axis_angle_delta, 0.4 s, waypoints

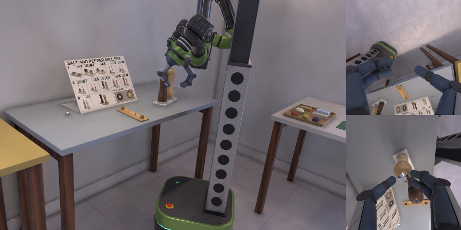R 284 -251 257, -2 0 -100, -85 53 2, 30, tips 0 -24 146, 12 23 146, -12 23 147. L 118 552 313, 0 0 -100, 87 50 0, 42, tips 0 30 129, 12 -29 131, -12 -29 131. Base. Camera -55 1635 605, 15 -93 -35, -98 -19 9

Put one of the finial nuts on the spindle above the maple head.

right position: 0.3 0.0 0.2; rotation: 0.01 -0.08 1.00 14.4; gripper: 3.0; thumb: 0.0 0.0 0.0; index: 0.0 -0.1 0.0; middle: 0.0 0.0 0.0
left position: 0.1 0.1 0.0; rotation: -0.10 0.99 -0.05 0.1; gripper: 4.2; thumb: 0.0 0.0 0.0; index: 0.0 0.0 0.0; middle: 0.0 0.0 0.0
base: 0.0 0.0 0.0
